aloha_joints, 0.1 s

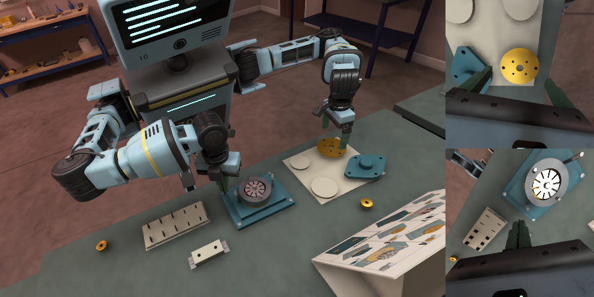R joints 125 17 -85 102 -82 95 -60, 446 -18 134, 0 0 -100, 57 82 0, 2. L joints 137 86 -106 123 92 -91 115, 384 421 78, 0 0 -100, -98 22 0, 110. Torso joints 382. Base. Camera 883 -104 676, -72 18 -67, 37 91 -16
[2.393, 1.501, -1.856, 2.151, 1.607, -1.585, 1.999, 1.00, 2.189, 0.296, -1.492, 1.778, -1.436, 1.660, -1.043, 0.02, 0.382, 0.000, 0.000, 0.000]

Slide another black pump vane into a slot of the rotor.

[2.393, 1.502, -1.856, 2.151, 1.608, -1.584, 1.999, 1.00, 2.192, 0.203, -1.499, 1.689, -1.445, 1.648, -0.901, 0.00, 0.382, 0.000, 0.000, 0.000]
